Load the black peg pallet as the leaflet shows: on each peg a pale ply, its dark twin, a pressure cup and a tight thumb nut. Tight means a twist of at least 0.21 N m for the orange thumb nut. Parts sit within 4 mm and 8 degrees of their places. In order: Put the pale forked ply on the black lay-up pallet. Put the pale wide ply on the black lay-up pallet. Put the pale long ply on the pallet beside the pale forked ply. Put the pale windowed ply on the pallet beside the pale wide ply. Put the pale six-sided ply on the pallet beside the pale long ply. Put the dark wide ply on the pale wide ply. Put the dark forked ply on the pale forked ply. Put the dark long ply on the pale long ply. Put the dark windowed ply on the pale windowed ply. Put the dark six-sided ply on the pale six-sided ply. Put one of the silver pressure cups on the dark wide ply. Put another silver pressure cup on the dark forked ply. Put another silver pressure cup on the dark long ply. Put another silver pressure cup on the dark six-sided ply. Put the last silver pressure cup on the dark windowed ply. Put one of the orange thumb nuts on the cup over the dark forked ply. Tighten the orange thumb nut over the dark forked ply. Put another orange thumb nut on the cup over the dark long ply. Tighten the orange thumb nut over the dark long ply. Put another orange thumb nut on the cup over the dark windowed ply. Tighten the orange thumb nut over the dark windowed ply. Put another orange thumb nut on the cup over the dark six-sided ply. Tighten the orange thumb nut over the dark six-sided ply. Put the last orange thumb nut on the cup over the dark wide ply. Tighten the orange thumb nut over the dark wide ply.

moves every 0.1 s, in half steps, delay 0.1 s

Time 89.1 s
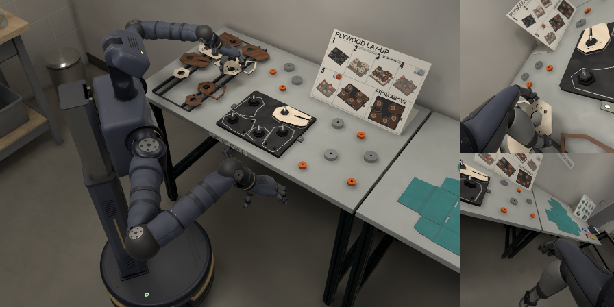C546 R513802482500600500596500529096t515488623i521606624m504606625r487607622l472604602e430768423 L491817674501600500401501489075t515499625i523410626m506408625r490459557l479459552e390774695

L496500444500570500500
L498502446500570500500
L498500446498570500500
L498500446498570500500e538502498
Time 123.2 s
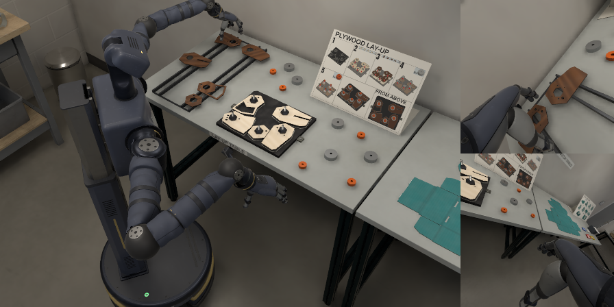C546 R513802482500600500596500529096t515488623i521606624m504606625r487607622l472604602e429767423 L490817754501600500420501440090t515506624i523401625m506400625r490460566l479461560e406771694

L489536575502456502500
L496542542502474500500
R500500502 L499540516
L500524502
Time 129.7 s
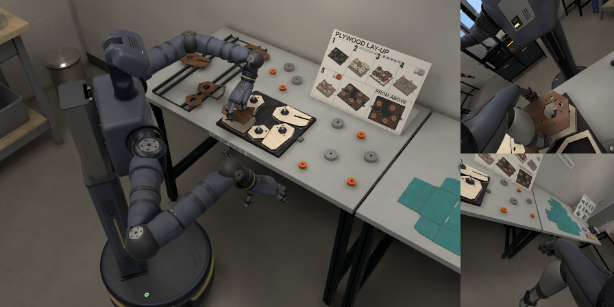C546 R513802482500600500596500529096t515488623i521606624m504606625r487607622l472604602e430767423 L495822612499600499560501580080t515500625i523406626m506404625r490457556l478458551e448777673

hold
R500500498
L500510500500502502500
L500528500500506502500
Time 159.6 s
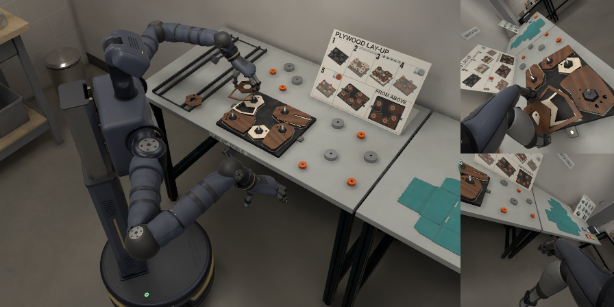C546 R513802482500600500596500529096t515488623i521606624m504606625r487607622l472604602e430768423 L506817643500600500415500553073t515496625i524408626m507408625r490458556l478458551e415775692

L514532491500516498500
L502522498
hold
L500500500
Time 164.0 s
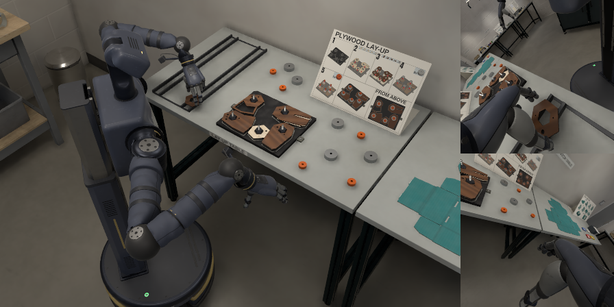C546 R513802482500600500596500529096t515488623i521606624m504606625r487607622l472604602e430768423 L448832651500600499456501590088t515505624i524402626m507401625r490460566l479461560e364771691

L502516500
hold
hold
hold
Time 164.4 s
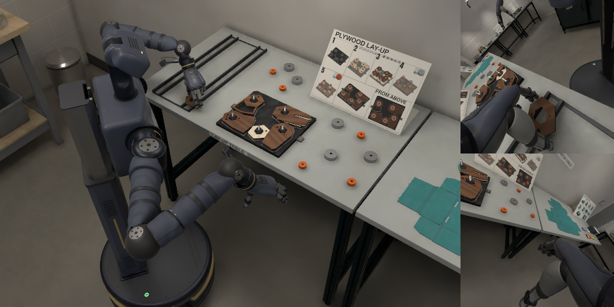C546 R513802482500600500596500529096t515488623i521606624m504606625r487607622l472604602e430768423 L448835651500600500456501590088t515505624i524402626m507401625r490460566l479461560e365771691

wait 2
Lt500495500i500504500m500505500
hold
Lt500496500i500504500m500505500
Lt500496500i500504500m500505500
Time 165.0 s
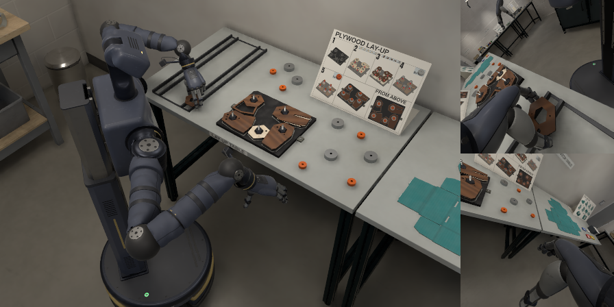C546 R513802482500600500596500529096t515488623i521606624m504606625r487607622l472604602e430768423 L448835651500600500456501590079t515500625i524406626m507406625r490460566l479461560e365771691

Lt500496500m500505500
Lt499500500i500504500m500499500
L498500500t500494501i500501500m500502500l500500499
Lt500481500i500506500m500508499r500500498l500500498
Lt502470499i499512501m499514499r500500497l501500497
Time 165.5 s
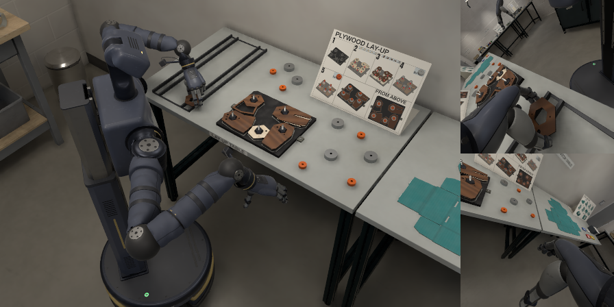C546 R513802482500600500596500529096t515488623i521606624m504606625r487607622l472604602e430768423 L448835651500600500456501590076t515499625i524408626m507407625r490460566l479461559e365771691

Lt502470498i499514501m499515499r500500497
L500484498498500500500t501470497i499516500m500516498r500500497l501500497
L502458498r500500497
L512432489500506500500m500516498r500500497l500500498
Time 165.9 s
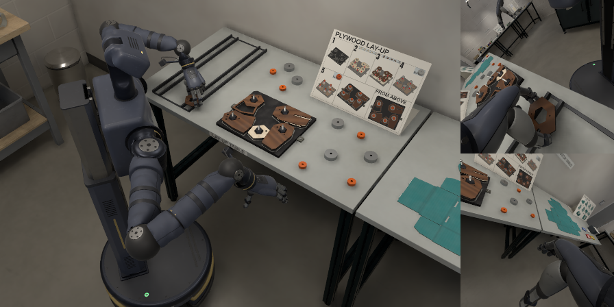C546 R513802482500600500596500529096t515488623i521606624m504606625r487607622l472604602e430768423 L448832651501600499456501590074t515497625i524409626m506408625r491460562l480461556e364771691

L527418475500516500500i499515500r500500497l500500498
L554430456500532500500
L579464437500548502500r499499498l500499498e651522526
R502502500 L593490424500556502500e681518510
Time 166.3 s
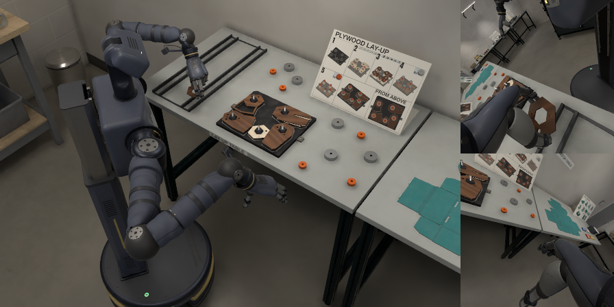C546 R513802482500600500596500529096t515488623i521606624m504606625r487607622l472604602e430768423 L456817644501600499473501596074t515497625i524409626m507408625r491460559l479461553e384774695

L597500420500558500500e682520488
R500500500 L595500418500556498500t502470497r500499499l500499499e675520467
L593498418500556498500e670514445
L595500418500558500500e661506427
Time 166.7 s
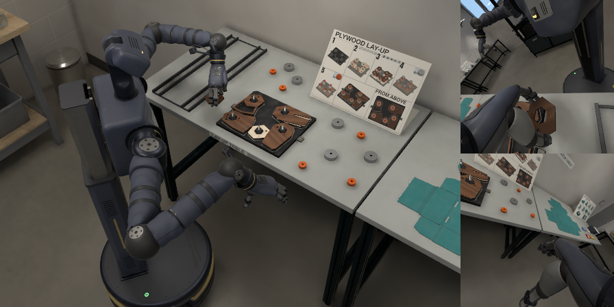C546 R513802482500600500596500529096t515488623i521606624m504606625r487607622l472604602e430767423 L475817629500600499512501599074t515497625i524409626m507408625r490459558l479460552e414777692

L597500418500558500500r500499499l500499499e652502407
R500500498 L597500416500558498500e639496390
L595500416500558498500e627488372
L591500422502556498500
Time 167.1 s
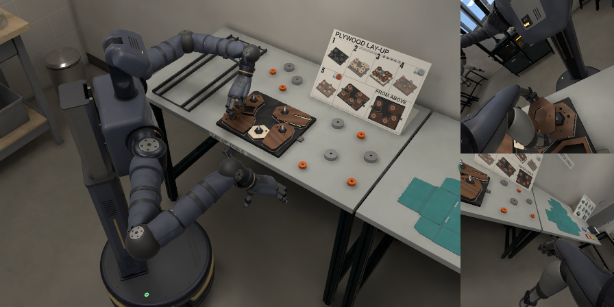C546 R513802482500600500596500529096t515488623i521606624m504606625r487607622l472604602e430768423 L497817611499600498554502584074t515497624i524409626m507408625r490458556l478459551e449778672

L585502426502552498500
L564512445500540498500
L533528471500522498500
L512528493
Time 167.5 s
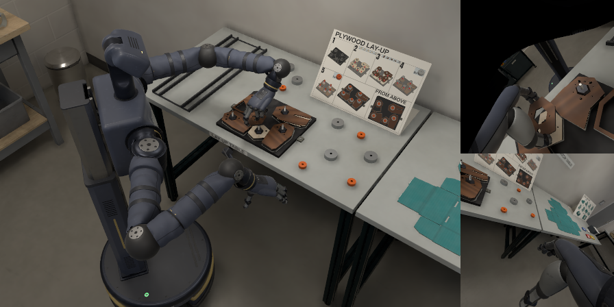C546 R513803481500600500596500529096t515488623i521606624m504606625r487607622l472604602e429767423 L515819595498600499582502557074t515497624i524409626m507408625r490458556l478458551e470776639

L502514502500502498500
hold
L500500498
R500500498
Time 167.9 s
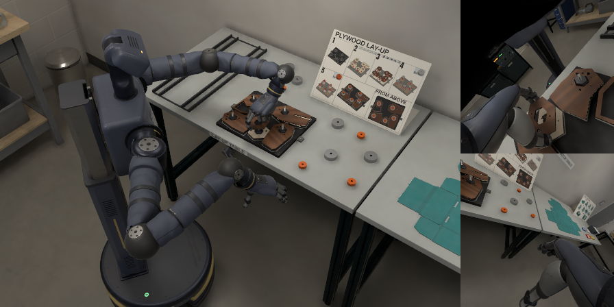C546 R513802482500600500596500529096t515488623i521606624m504606625r487607622l472604602e429767423 L516821594499600499584502555074t515497624i524409626m507408625r490458556l478458551e470777638

L500510500502500500500
L500530502
L500540500502500500500
L500538500
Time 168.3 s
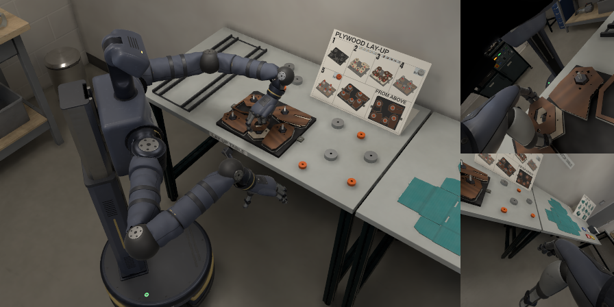C546 R513802482500600500596500529096t515488623i521606624m504606625r487607622l472604602e429767423 L516826594499600500584501555074t515497624i524409626m507408625r490458556l478458551e470779638

L500532500
L500524500
L500516500
hold
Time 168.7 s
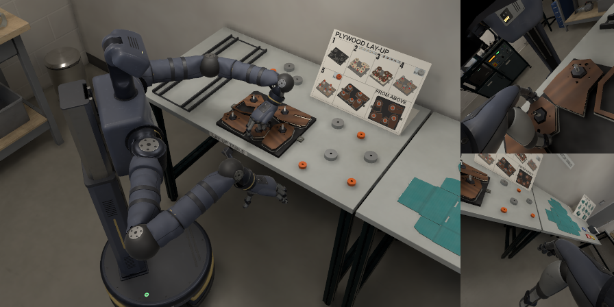C546 R513802482500600500596500529096t515488623i521606624m504606625r487607622l472604602e429767423 L516832594499600500584501555074t515497624i524409626m507408625r490458556l478458551e470782637

hold
Lt501477499i499511500m500512499r500499500
L500502502500498500500t500492500i500504500m500504500e500494504
L500500502t500501500i500499500m500499500r500501500
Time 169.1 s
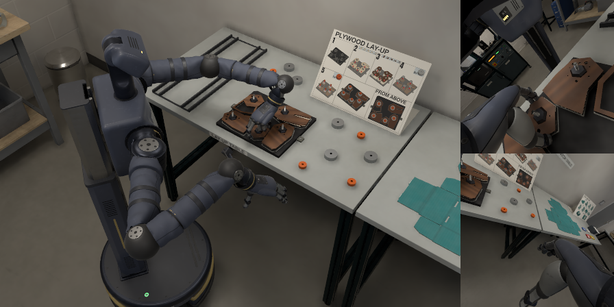C546 R513802482500600500596500529096t515488623i521606624m504606625r487607622l472604602e429768423 L516833594499600500583501555074t515498624i524409625m507408625r490457556l478458551e470782637

L500494500t500502500i500498500m500498500r500501500
L498472500t500503500i500497500m500497500
L498444502t500503500i500496500m500496500
L496418510500494500500t500505500i500495500m500495500r500500503l500501504
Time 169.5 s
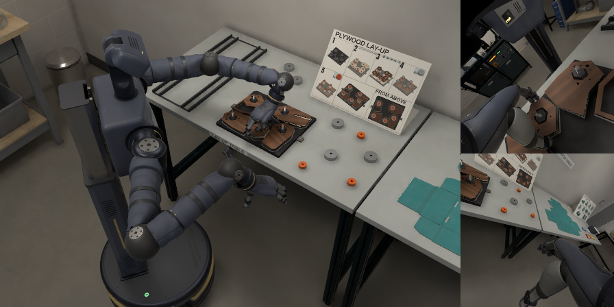C546 R513802482500600500596500529096t515488623i521606624m504606625r487607622l472604602e429768423 L516826594499600500583501556082t515501624i524405625m507404625r490458556l478458551e470779638

Re500502500 L493408522500482500500i500497500m500497500r500501504l500501503e490446536
L484430553500460500500r500501507l501502506e466450584
L476460585500436500500l500501503e439476623
L468484603498424500500r500500504l500500503e416498638
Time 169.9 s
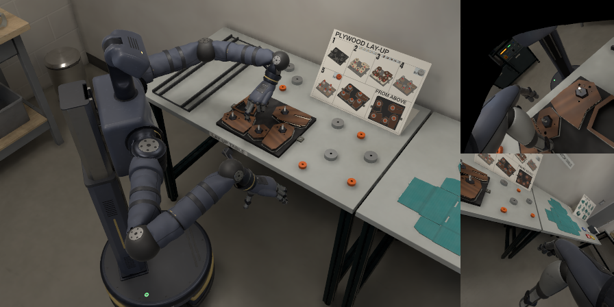C546 R513803481500600500596500529096t515488623i521606624m504606625r487607622l472604602e429768423 L513811605499600501563500578089t515505624i524402625m507401625r490459563l478461557e462770655

R500498504 L467496608498422500500l500500502e403516628
L468500605498420502500r500500502e395516611
L470500601500420502500t500499500e392508595
R500500498 L470498601500420500500l501500501e381500583
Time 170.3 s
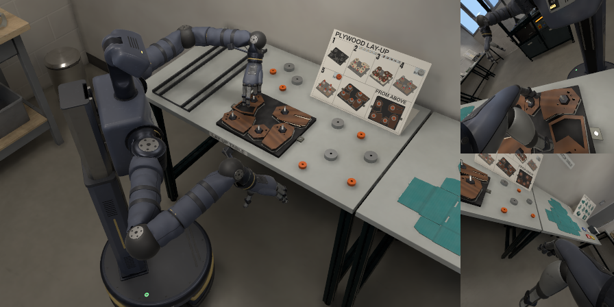C546 R513802482500600500596500529096t515488623i521606624m504606625r487607622l472604602e430768423 L506811629499600500507500600089t515505624i524402625m507401625r490459566l478461559e439772680

L468500603500420500500e381498569
L466500606500422500500e380498555
L466500606500422500500e386494541
L468500603500420500500
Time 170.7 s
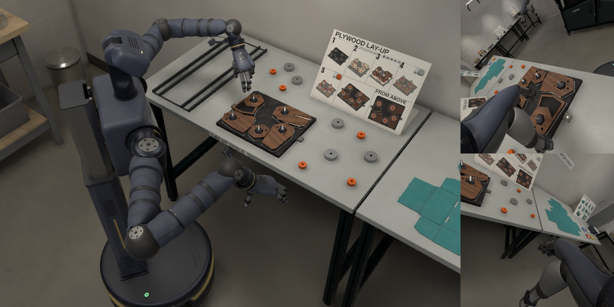C546 R513802482500600500596500529096t515488623i521606624m504606625r487607622l472604602e430768423 L498811652499600499448500585088t515504624i524402625m507401625r490459566l479461559e413771693

L470500603500420500500
L470500603500420500500
L468500601500420500500
L468500603502422500500
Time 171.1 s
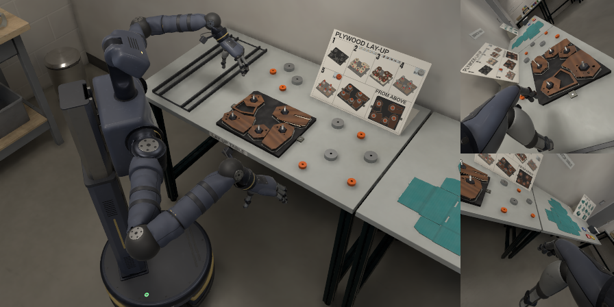C546 R513802482500600500596500529096t515488623i521606624m504606625r487607622l472604602e430768423 L492811672500600499411501546088t515504624i524402625m507401625r490459566l479461559e396771695

L468500603502422502500
L468500603500420502500
L470500601500420500500
L470500603502420500500
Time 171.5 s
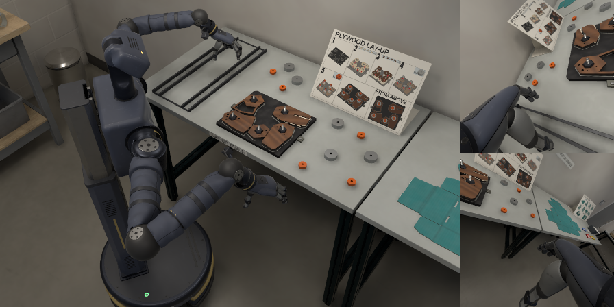C546 R513802482500600500596500529096t515488623i521606624m504606625r487607622l472604602e430768423 L484811698500600499402500480088t515504624i524402625m507401625r490459566l479461559e380772695

L468500603502420502500
L472500595500426502500
L476500585500434502500
L483500565502450502500
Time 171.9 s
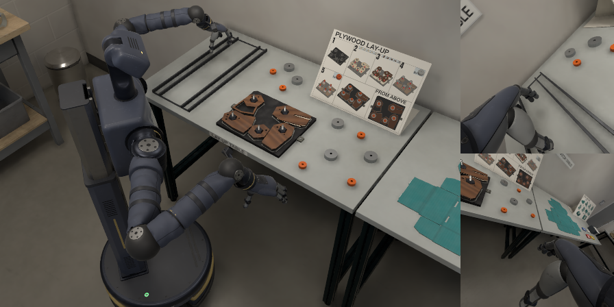C546 R513802482500600500596500529096t515488623i521606624m504606625r487607622l472604602e430768423 L477810719501600499428500430088t515504624i524402625m507401625r490459566l479461559e379772695

L488500543502466502500
L495502518500484500500
L500502504500496500500
hold
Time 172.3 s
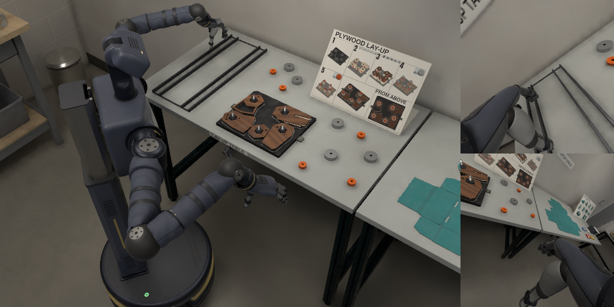C546 R513802482500600500596500529096t515488623i521606624m504606625r487607622l472604602e430768423 L476811725501600499440500420088t515504624i524402625m507401625r490459566l479461559e380772695

hold
B497500497
B487500486
B473501470
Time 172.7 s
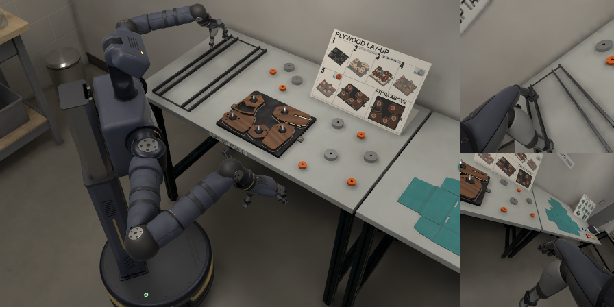C546 R511803480499600500596501528096t515488623i521606624m504606625r487607622l472604602e425768422 L477811723500600499439499421088t515504624i524402625m507401625r490459566l479461559e381772694

R490496492 L496494494 B461502455
B451502446
B444503440
L498500502 B441503435
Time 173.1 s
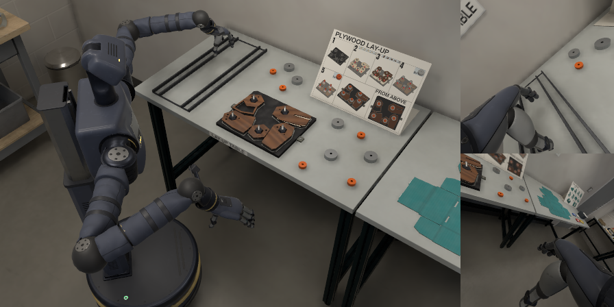C546 R476802456500600500599500512096t515488623i521606624m504606625r487607622l472604602e383768413 L483811702500600500427500432088t515504624i524402625m507401625r490459566l479461559e384772690

L500500500 B442503435
B446503440
B454502447
B464502460
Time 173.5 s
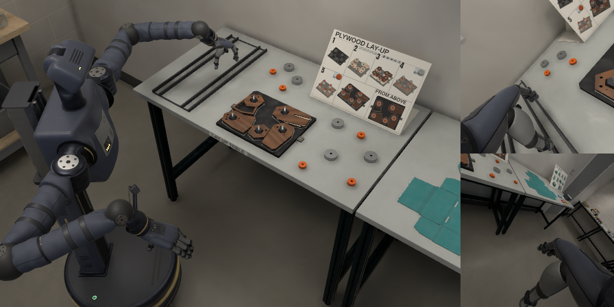C546 R432802437500600500600500493096t515488623i521606624m504606625r487607622l472604602e333768413 L485810677500600500415500447088t515504624i524402625m507401625r490459566l479461559e386772684

L504504504 B477501475
R508502502 B491501490
R510502504 L504506506 B506500492
B520500478
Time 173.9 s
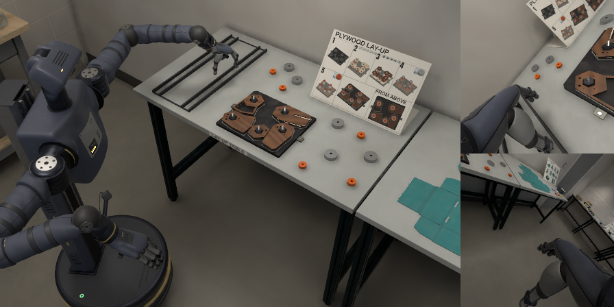C546 R421802434501600500599499488096t515488623i521606624m504606625r487607622l472604602e321768414 L485810671501600500413500451088t515504624i524402625m507401625r490459566l479461559e386772682

R506504498 L508504496 B532499460
R504504494 B542498445
L506500492 B549497436
R500502496 B553497432
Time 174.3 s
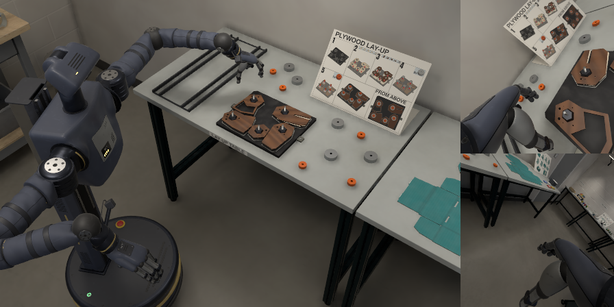C546 R421802419500600500596500473096t515488623i521606624m504606625r487607622l472604602e319768415 L521811643500600499406500465088t515504624i524402625m507401625r490459566l479461559e425772670

B554497432
B552497436
B546497443
B537498454
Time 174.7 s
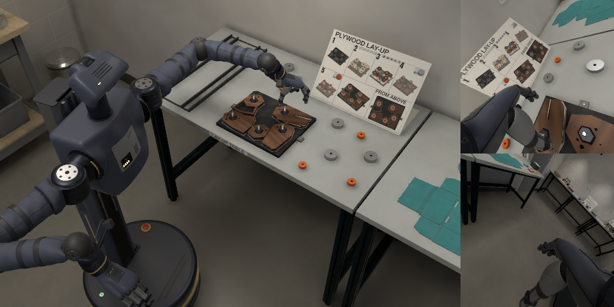C546 R417802403500600500590500457096t515488623i521606624m504606625r487607622l472604602e315768416 L555811606500600499402500482088t515504624i524402625m507401625r490459566l479461559e460772652

B526499469
R496496504 L494496506 B513500486
R498496506 L494496510 B505500502
B508500517
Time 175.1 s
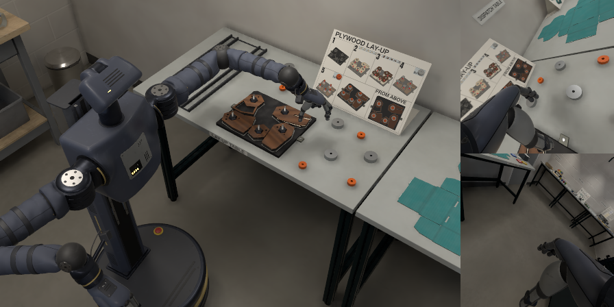C546 R414803395500600500586500450096t515488623i521606624m504606625r487607622l472604602e314768417 L568811587500600500400500490088t515504624i524402625m507401625r490459566l479461559e481772637

B516500530
R510502496 L506506498 B524501542
R512504495 L506506498 B530501553
L502502504500498500500 B535502561
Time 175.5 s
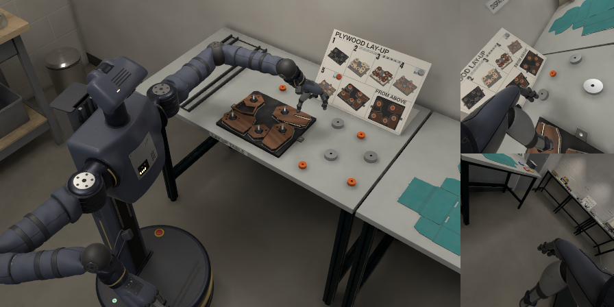C546 R441803396500600500592500461096t515488623i521606624m504606625r487607622l472604602e339768404 L568811606500600500403500477088t515504624i524402625m507401625r490459566l479461559e476772644

B539502568
B541502572
R504500502 L502502500 B542503573
B542503573
